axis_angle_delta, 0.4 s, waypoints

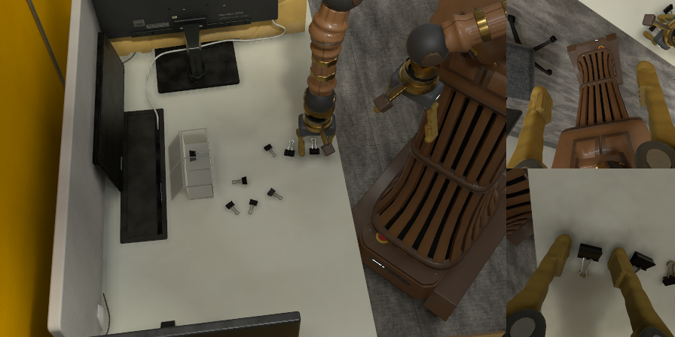R 393 -265 16, 0 0 -100, 64 -77 0, 46. L 428 -44 363, 0 0 -100, 0 -100 0, 100. Camera 1181 214 1373, -40 -35 -85, -63 77 -2

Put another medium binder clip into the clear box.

right position: 0.0 0.0 0.0; rotation: 0.78 -0.60 0.19 0.4; gripper: 0.1
left position: 0.0 0.0 -0.1; rotation: 0.71 -0.60 -0.37 0.1
